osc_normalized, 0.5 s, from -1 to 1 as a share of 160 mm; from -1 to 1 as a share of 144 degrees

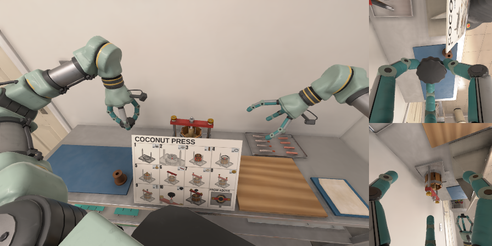R 630 -63 284, 0 56 -83, -86 42 28, 130, tips 0 -73 147, 63 36 147, -63 36 147. L 373 419 300, -1 0 -100, -68 -73 1, 49, tips 0 34 146, 27 -16 146, -28 -16 146. Base. Head 26 40. Camera 103 39 639, 69 33 -65, 44 -90 0

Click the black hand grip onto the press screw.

[0.000, 0.000, 0.000, 0.000, 0.000, 0.000, -0.82, 0.000, 0.000, 0.000, 0.000, 0.000, 0.000, 0.000, 0.000, 0.000, 0.673, -0.469, -0.033, 0.000, -0.003, -0.006, 0.51, 0.000, 0.000, 0.000, 0.000, 0.000, 0.000, 0.000, 0.000, 0.000, 0.000, 0.000, 0.000, 0.000, 0.000]
